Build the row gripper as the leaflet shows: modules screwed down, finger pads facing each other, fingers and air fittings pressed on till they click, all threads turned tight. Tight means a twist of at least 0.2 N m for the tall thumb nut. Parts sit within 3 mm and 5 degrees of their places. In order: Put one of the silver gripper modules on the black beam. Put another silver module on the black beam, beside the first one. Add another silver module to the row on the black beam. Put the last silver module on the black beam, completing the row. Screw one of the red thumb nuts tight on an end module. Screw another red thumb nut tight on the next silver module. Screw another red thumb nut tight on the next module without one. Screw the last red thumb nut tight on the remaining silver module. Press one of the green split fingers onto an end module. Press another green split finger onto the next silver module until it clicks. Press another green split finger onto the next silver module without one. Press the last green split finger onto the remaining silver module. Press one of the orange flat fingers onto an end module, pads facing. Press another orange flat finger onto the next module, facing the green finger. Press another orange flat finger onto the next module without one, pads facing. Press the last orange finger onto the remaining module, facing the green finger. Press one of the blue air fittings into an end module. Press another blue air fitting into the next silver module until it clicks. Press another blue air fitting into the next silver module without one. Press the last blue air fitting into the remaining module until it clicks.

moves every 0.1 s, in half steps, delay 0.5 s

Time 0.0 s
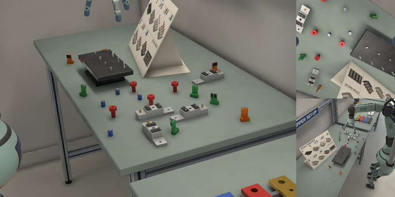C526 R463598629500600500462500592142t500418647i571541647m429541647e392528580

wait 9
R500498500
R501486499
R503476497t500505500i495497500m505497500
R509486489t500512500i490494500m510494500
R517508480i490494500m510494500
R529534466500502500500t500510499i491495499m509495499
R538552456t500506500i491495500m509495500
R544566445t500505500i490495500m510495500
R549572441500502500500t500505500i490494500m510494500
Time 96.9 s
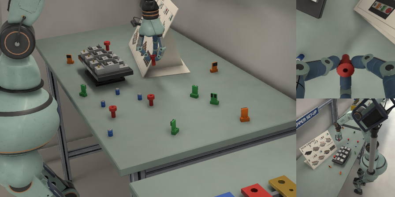C526 R495649654500600500590500543020t500482645i516509645m485509645e428534637

R470496529501426501500
R470496529500426503500
R468494531500428500500
R470494529500428500500
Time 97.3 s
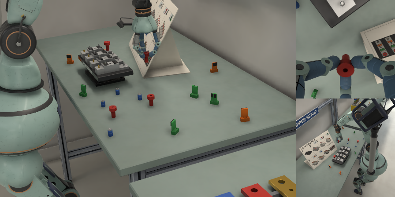C526 R488648661500600500555500583020t500482645i516509645m485509645e424532638

R469496528500428500500
R468496531501428501500
R468496531501428501500
R470496529500428500500
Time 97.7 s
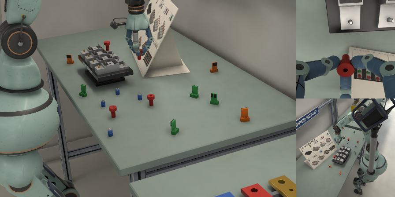C526 R481647667500600500503500600020t500482645i516509645m485509645e420530639

R470496529500428500500
R470494529500426500500
R470494529500426500500
R467496529501428501500
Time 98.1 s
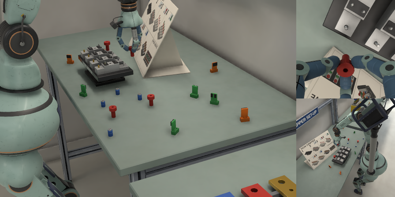C526 R474646674499600500450499587020t500482645i516509645m485509645e416529640

R467496529501428501500
R470496529500428500500
R470496529500428500500
R470496529500428500500
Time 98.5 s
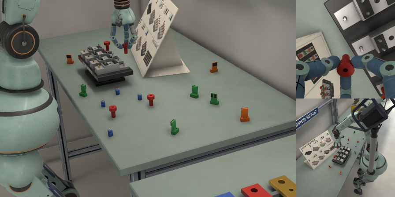C526 R468645680500600500412500548020t500482645i516509645m485509645e413528641

R471496528501432501500
R474498525501440501500
R482506519500456500500
R487512512500472500500
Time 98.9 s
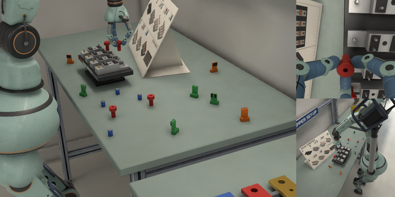C526 R461644686500600499400500495020t500482645i516509645m485509645e411527642

R494508505501486501500t500508496i488493493m511494494
Rt500506497i491494495m508495496
hold
Rt500507497i491495496
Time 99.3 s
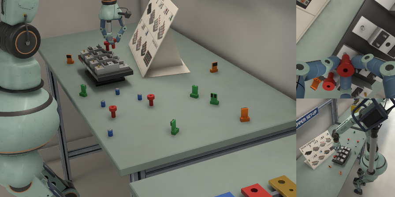C526 R455644692500600499412500452020t500482645i516509645m485509645e409527643

Rm509496496
R500504500501500499500
R500508500
R500510500503500497500
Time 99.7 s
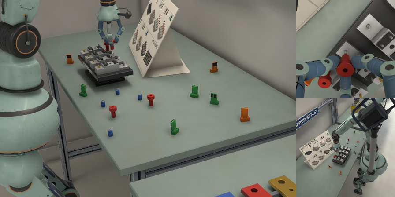C526 R455645692499600500415499447021t500481645i516508645m485508645e410527644

R500510500
R499510499
R499510499
R500510500
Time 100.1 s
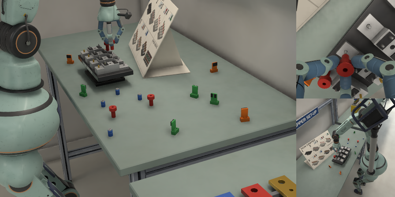C526 R455646692500600500415500447021t500481645i516509645m485509645e410527644

R500510500
R500510500
R500510500
hold
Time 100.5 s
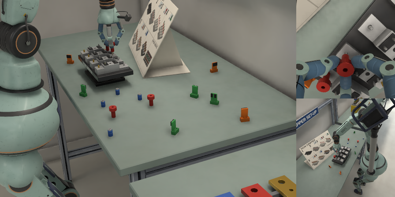C526 R455648692501600501415501447021t500481645i516509645m485509645e410528644

Rt500508497i489495495m509494496
Rt500509496i487494493m511493494
Rt500507497i490495495m508495496
R500500500500504500500t500509496i489495494m510494495
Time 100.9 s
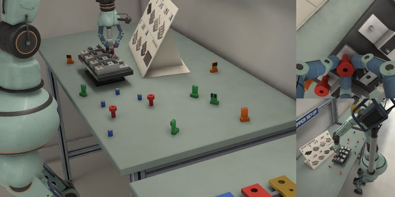C526 R455650692501600502415501447021t500481645i516509645m485509645e411528645

R500500500500530500500t500507497i491496496m508495496
R500500500500560500500
R500500500500588500500
R500500500501606501500t500508497i490495495m509495495
R500500500501614501500t500510496i488494494m511494494
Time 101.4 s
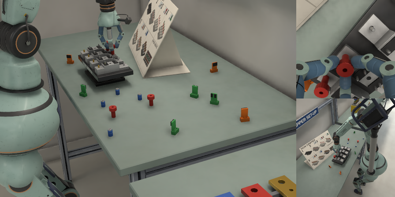C526 R455650692501600501415501448020t500481645i516508645m485508645e411528645

R500500500500616503500t500511495i486493493m513493493
R500500500500614503500t500511495i485493492m514492492
R500500500501616501500
R500500500501618501500
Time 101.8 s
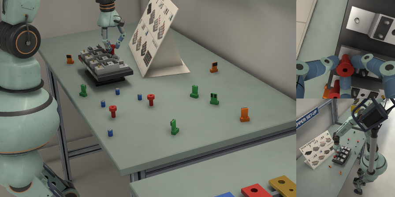C526 R455650692501600501400501506021t500481645i516509645m485508645e411528645

R499498499501618501500
R499498499501616501500
R500500500501616501500
R500498500501616501500
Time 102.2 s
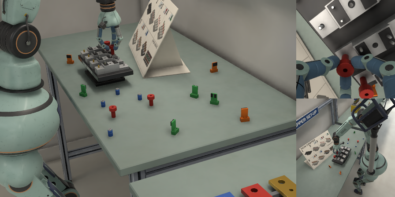C526 R455650692501600501439500580020t500481645i515509645m485509645e412528646

R500498500501616501500
R500498500501616501500
R500498500501616501500
R500498500501616501500
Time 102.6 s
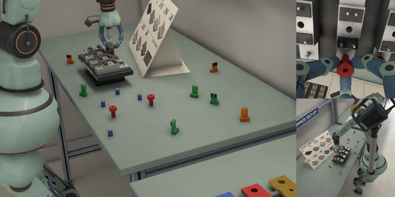C526 R455651692501600501523499597020t500482645i515509645m485509645e412528646

R500498500501616501500
R500498500501618501500
R500498500500616500500
R499496501500616500500
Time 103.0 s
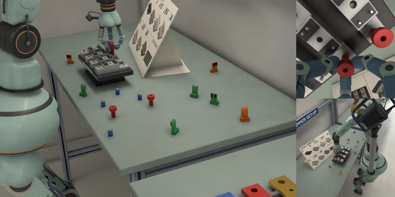C526 R455650692500600501589499545020t500482645i515509645m485509645e412528646

R499496501500616500500
R500496500501616501500
R500496500500616500500
R500496500500616500500
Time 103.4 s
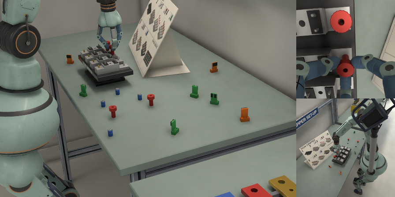C526 R455650692500600501592500461020t500482645i515509645m485509645e412528646

R500496500500614500500t500508496i489494494m510493494
R500496500500598500500t500503499i496498498m504498498
R501496501500576500500t500499500i501501500m499501500
R500496500500544500500t500497500i502501500m498501500
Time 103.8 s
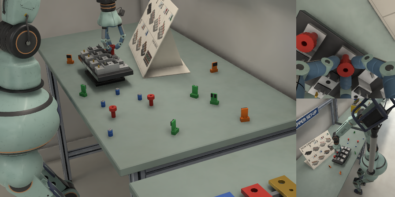C526 R455650692500600500530500405020t500482645i515509645m485509645e412528646

R500498500
hold
hold
R500500500500470500500
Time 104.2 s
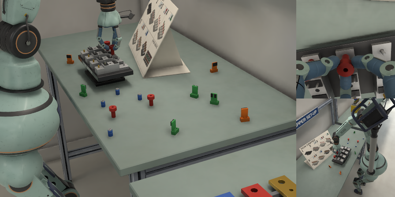C526 R455650692500600500459500409022t500481646i516510645m484510645e412529646

R500500500500436500500
R500500500500410500500
R500500500500394500500
R500500500500386500500
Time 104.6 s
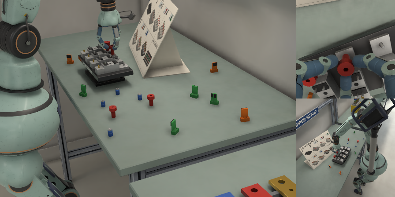C526 R455650692500600500453500412026t500479645i518510645m482511645e412528646

R500500500500384500500
R500500500500384500500
R500500500500384500500
R500500500500382500500
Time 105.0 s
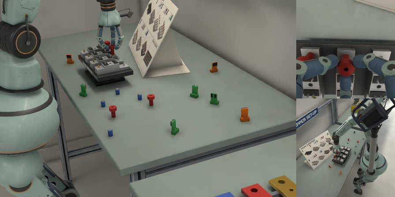C526 R455650692500600500514500401026t500479645i518510645m482510645e412528646

R500500500500382500500
R500500500500384500500
R500500500500386500500
R500500500500384500500
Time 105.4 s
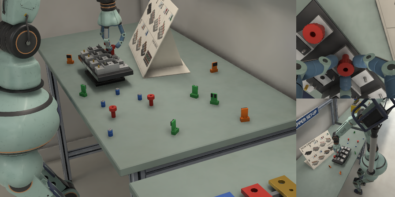C526 R455650692500600500585500447026t500479645i518510645m482510645e412528646

R500500500500382500500i501501500m500501500
R500500500500384500500
R500500500499384499500t500498501i502501501m498501501
R500500500499384499500i502501501
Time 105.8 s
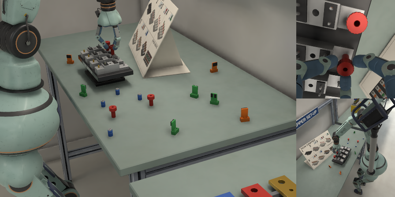C526 R455650692500600500595500531026t500479645i518510645m482510645e412528646

R500500500500382500500t500498501i502501501m498501501
R500500500500382500500m498501501
R500500500500382500500t500499500
R500500500499384499500
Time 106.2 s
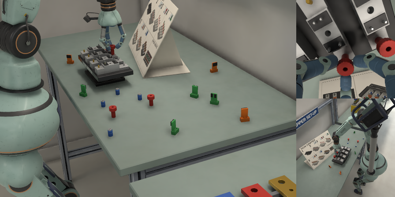C526 R455650692500600500538500593027t500478646i519511645m482511645e412528646

R500500500499384499500
R500500500500384500500i501500500
R500500500500384500500
R500500500500384500500
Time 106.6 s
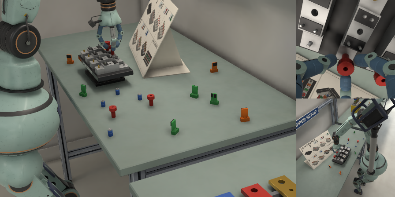C526 R455650692500600500452500588031t500476646i520512646m480512647e412528646

R500500500500386500500t500504500i496498500m505497500
R500500500500402500500
R500500500499424499500t500504500
R500500500499458499500t500504500i496498500m505497499
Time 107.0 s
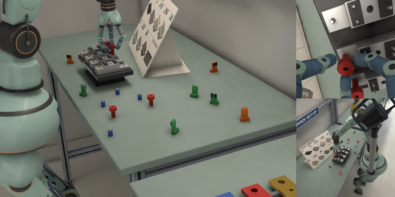C526 R455650692500600500402500520032t500476646i521512646m479512647e412528646

R500500500500492500500t500504500i496498500m501500499
R500500500500530500500t500502500i501500500
R500500500500562500500t500504498i493496497m508496497
R500500500500588500500t500508496i488493494m514492494
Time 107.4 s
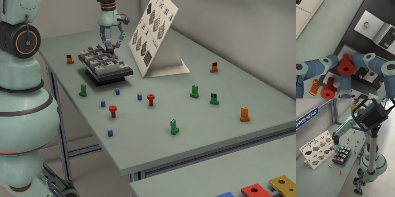C526 R455650692500600500414500450025t500480646i518510647m483510647e412528646

R499500499500606500500t500510495i485493492m515490492
R501500499500614500500t500511495i484492492m515490492
R501500499500616500500t500512494i483492491m516490491
R500500500500616500500t500513494i483491491m517490490
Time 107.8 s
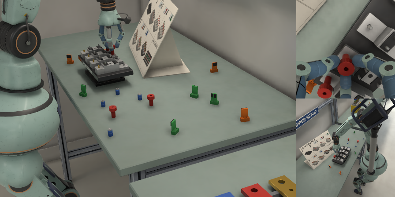C526 R455650693500600499406500466023t500481647i518510647m484510647e412528646

R500500500500616500500i483491490
R500500500500618500500
R500500500500618500500
R500500500500616500500
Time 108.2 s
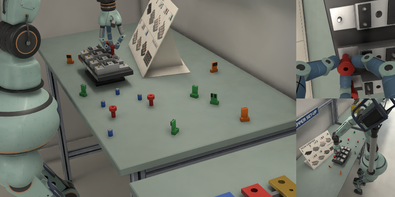C526 R455650692500600499411500546020t500482646i516509646m485509646e412529646

R500500500500616500500
R500500500500616500500
R500500500501616499500
R500500500501618499500
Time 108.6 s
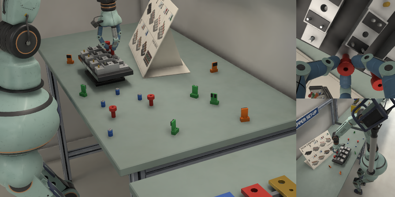C526 R455650692500600500478500598020t500482646i516509646m485508646e412529646

R500500500501618501500
R500500500501618501500
R499500501500616500500
R499500501500616500500
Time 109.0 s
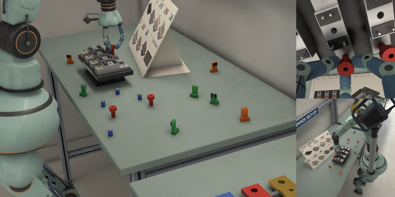C526 R455650692500600500560500580020t500482646i516509646m485508646e412529646

R500500500500616500500
R500500500500616500500
R501500501500616500500
R501500501501618499500
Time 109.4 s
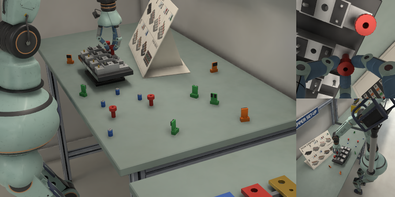C526 R455650692500600500600500504020t500482646i516509646m485508646e412529646

R500500500501616499500
R500500500500616500500i483492491
R501500501500614500500t500510495i487494493m513492493
R501500501500598500500t500503498i496498498m505497498
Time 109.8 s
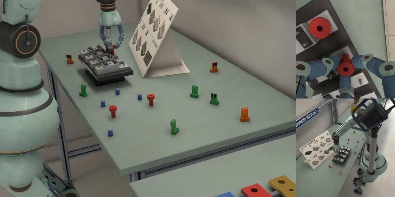C526 R455650692500600500567500426020t500482646i516509646m485508646e412529646

R500500500500576500500t500499500i501500500m499500500
R500500500500544500500t500497500i503501500m498501500
Rt500496500i504502500m496502500
hold
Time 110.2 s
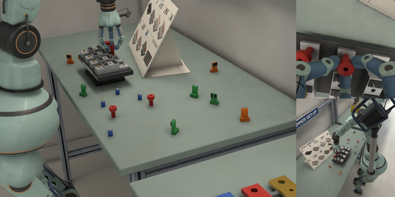C526 R455650692500600500488500401020t500482646i515509646m484508646e412529646

Ri501501500
R500500500500494500500t500498500i501501500m498501500
R500500500500470500500m499501500
R500500500500440500500t500499501m499501500
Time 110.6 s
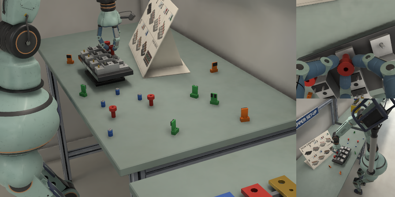C526 R455650692500600500453500412026t500479646i518510646m482510647e412528646

R500500500500412500500
R500500500500392500500
R500500500500386500500
R500500500500386500500
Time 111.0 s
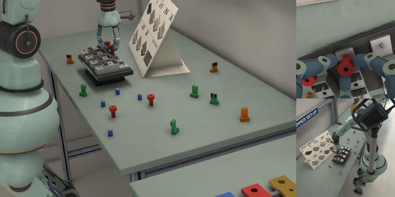C526 R455650692500600500462500408031t500476646i520512646m479511647e412528646

R500500500500384500500
R500500500500384500500
R500500500500382500500t500499500
R500500500500384500500
